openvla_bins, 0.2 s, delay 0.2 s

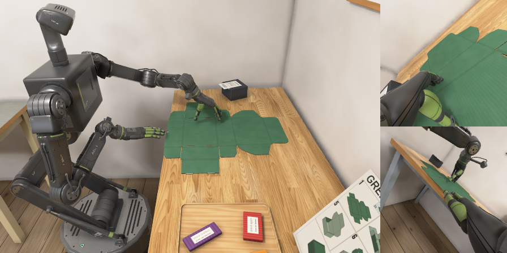R -215 86 1298, 36 70 61, 86 -51 8, 30, tips 55 104 74, 27 144 97, 5 153 102, -17 145 97, -40 122 85. L 87 -41 1360, 4 84 55, -100 2 5, 96, tips 15 12 123, 21 -106 124, 4 -106 126, -13 -107 122, -28 -104 102. Base. Camera 1543, -5 -84 -55

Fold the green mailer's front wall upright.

127 132 133 128 129 129 79 128 128 128 128 128 128 128 128 128 128 128 128 128 128 128 128 129 128 128 128 128 255 128 128 128 128 128 128 128 128 128 128 128 128 128 128 128 128 128 128
